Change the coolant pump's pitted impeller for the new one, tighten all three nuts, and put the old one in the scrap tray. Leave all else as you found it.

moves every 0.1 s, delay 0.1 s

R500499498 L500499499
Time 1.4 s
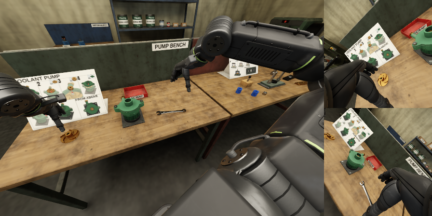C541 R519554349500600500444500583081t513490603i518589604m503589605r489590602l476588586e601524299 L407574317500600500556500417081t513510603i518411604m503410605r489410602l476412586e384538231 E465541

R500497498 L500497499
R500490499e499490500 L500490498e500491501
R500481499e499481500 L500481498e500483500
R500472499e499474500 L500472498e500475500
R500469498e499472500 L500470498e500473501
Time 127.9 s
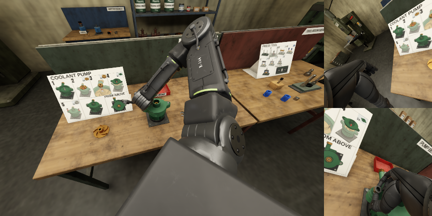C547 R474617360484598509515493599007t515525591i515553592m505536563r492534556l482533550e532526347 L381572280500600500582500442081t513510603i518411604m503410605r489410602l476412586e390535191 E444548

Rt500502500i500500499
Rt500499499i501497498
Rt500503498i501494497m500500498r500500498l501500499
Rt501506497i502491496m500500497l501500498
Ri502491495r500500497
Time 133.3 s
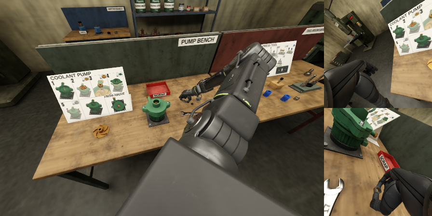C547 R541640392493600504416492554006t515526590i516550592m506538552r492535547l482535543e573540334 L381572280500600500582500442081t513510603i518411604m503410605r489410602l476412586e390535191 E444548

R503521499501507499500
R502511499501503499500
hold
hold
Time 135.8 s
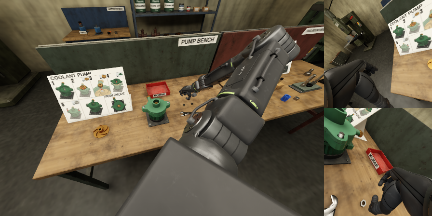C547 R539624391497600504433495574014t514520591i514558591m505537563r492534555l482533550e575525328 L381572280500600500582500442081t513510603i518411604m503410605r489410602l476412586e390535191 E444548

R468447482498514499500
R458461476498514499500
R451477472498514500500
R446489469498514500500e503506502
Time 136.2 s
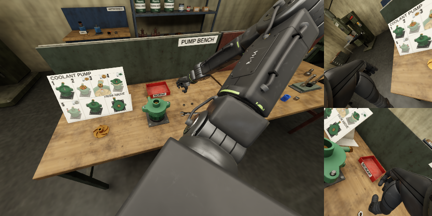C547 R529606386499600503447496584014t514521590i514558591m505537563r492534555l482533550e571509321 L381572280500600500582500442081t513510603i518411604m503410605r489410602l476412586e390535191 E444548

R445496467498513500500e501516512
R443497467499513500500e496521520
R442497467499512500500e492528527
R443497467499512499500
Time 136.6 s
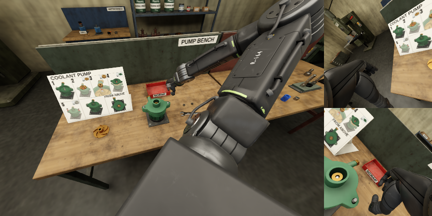C547 R508603374500600501463498593014t514521590i514558591m505537563r492534555l482533550e570515326 L381572280500600500582500442081t513510603i518411604m503410605r489410602l476412586e390535191 E444548

R453499472499511500500
R468504479499508500500
R483506488500506500500
hold
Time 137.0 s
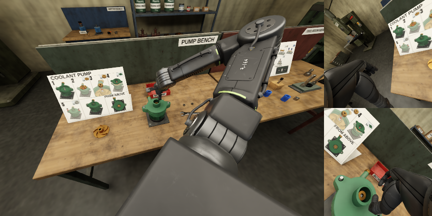C547 R493603366500600500474500597014t514521590i514558591m505537563r492534555l482533550e567527335 L381572280500600500582500442081t513510603i518411604m503410605r489410602l476412586e390535191 E444548

hold
hold
hold
Ri500500501
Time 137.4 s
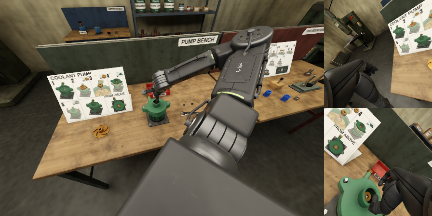C547 R492604365500600500476500597014t514521590i514558591m505537563r492534555l482533550e567529336 L381572280500600500582500442081t513510603i518411604m503410605r489410602l476412586e390535191 E444548

Rt500498503i500503505m500500503
Rt500490511i501513512m499504519
Rt499478514i502523513m498521536
Rt500474510i505525507m498541537
Rt499479502i505515501m499545524
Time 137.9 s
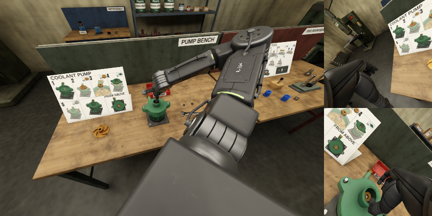C547 R492604365500600500476500597032t514511601i514572604m504540582r492534555l482533550e567529336 L381572280500600500582500442081t513510603i518411604m503410605r489410602l476412586e390535191 E444548

Rt499488498i504508498m502535507
Ri502503499m502518500
hold
Rt500499500
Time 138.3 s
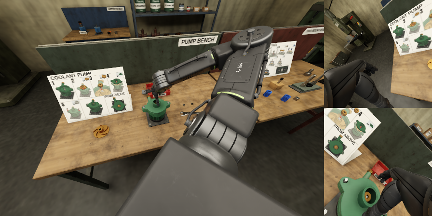C547 R492604365500600500476500597081t513490603i520588604m505587605r492534555l482533550e567529336 L381572280500600500582500442081t513510603i518411604m503410605r489410602l476412586e390535191 E444548

hold
hold
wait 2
R501506497t500508501i500494501m500497500
R502512497t500510501i500491501m500491500
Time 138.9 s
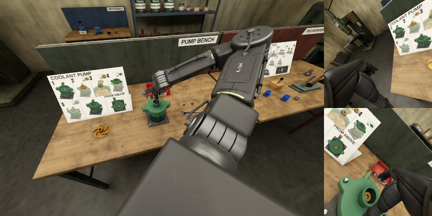C547 R492604365500600500476500597081t513489603i520589604m505589605r492534555l482533550e567529336 L381572280500600500582500442081t513510603i518411604m503410605r489410602l476412586e390535191 E444548

R502518497i500491501m500487500
R502519498t500507500i500493500m500494500
R501519498t500505500i500495500m500495500
R501517498t500508500i500496500m500497500
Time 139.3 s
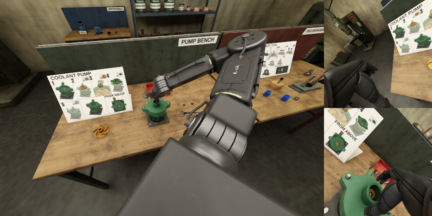C547 R492610365500600500476500597065t513500604i520578605m505579605r492534555l482533550e567532337 L381572280500600500582500442081t513510603i518411604m503410605r489410602l476412586e390535191 E444548

R501511498t500502500i500499500
hold
hold
Rt500504500i500496500m500497500
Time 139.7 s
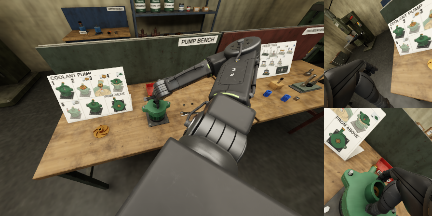C547 R493614365500600500476500597059t513504604i520576605m505576605r492534555l482533550e566536338 L381572280500600500582500442081t513510603i518411604m503410605r489410602l476412586e390535191 E444548

Rt500506500i500494500m500495500
Ri500494500m500495500
Rt500505500i500494500m500495500
Rt500505500i500494500m500495500
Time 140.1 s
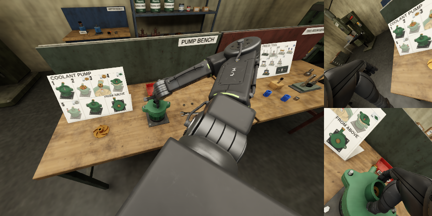C547 R493614365500600500476500597049t513509604i520570605m505571605r492534555l482533550e566536338 L381572280500600500582500442081t513510603i518411604m503410605r489410602l476412586e390535191 E444548

Rt499500500i500495500m500495500
Ri500500501m500495500
Rm500498500
Rt501517498i499493499m500494499r500500499l500500499
Rt503533493i499484497m500486496r500500497l500500498
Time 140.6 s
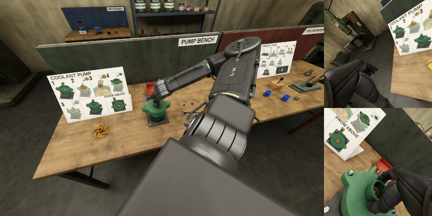C547 R493614365500600500476500597045t512509604i520568606m505566605r492534555l482533550e566536338 L381572280500600500582500442081t513510603i518411604m503410605r489410602l476412586e390535191 E444548

Rt504543485i498478494m500480493
Rt504541485l501500498
Rt505542483i498476494m500478492r499500498l501500498
Rt504535488i498480495m500482494r499500498
Rt503533490i498482496m499483495r500500498l500500498
Rt503537487i497480495m499481494r500500498l500500498
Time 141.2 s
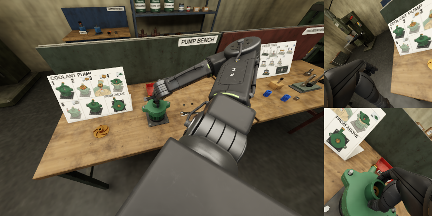C547 R492614365500600500476500597040t512512605i520566605m505565605r492534550l482533546e566536338 L381572280500600500582500442081t513510603i518411604m503410605r489410602l476412586e390535191 E444548

Rt504541485i497478495m499479493r500500498
Rt504534490i498481496m500483495r500500498l500500498
Rt504531491i499483496m500484495r500501498l500501498
R501497499
R501495499
R500490498
